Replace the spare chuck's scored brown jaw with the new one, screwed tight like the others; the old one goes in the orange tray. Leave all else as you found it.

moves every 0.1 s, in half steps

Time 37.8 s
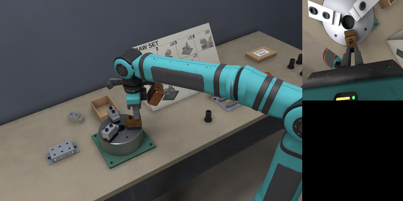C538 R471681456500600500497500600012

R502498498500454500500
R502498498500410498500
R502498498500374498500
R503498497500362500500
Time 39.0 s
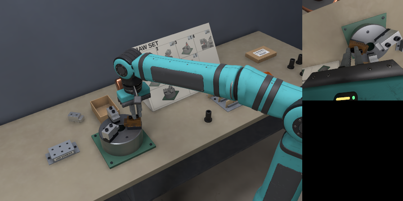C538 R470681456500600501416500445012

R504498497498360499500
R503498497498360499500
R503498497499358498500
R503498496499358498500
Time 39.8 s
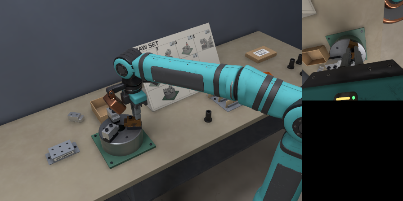C538 R470681456499600500560500420012

R504494498500358500500
R504494498500358497500
R503494498500360497500
R504492498499360498500
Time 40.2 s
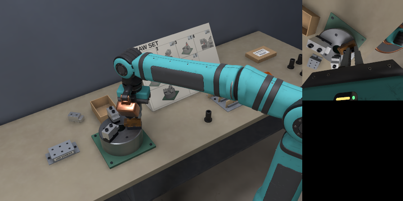C538 R471680456500600500599500489012

R502494500500360500500
R502494498500360500500
R502496498500390500500
R501498498500434500500
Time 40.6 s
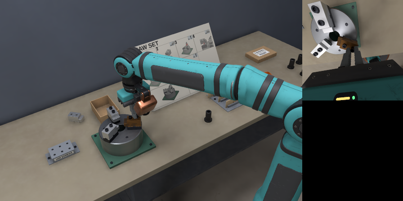C538 R471680456500600500581500559012

hold
hold
hold
hold
R503474500500510500500
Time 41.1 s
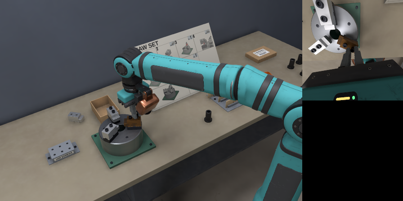C538 R471680456500600500577500564012

R503448500500520500500
R503424500500536500500
R497414498500552500500
R473418494500574500500
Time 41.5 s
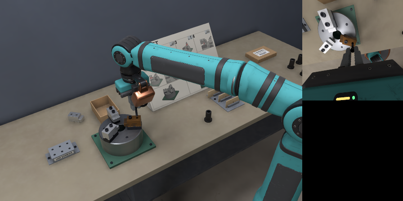C538 R470668456500600500589500545012

R443428491500592500500
R406454486500602500500
R377480481500604500500
R360498477500604500500
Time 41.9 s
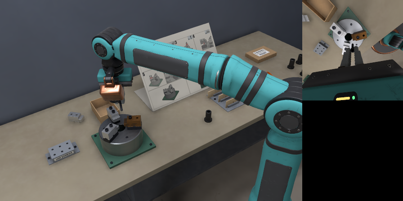C538 R454661453501600500599499488012

R355504474500604502500
R354510474500606502500
R354516474501608502500
R359536477499610503500
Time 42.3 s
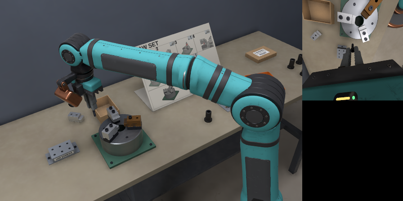C538 R430663449501600500573499432012

R366556478500610503500
R379578481500610503500
R391592481501604503500
R410600486501592503500
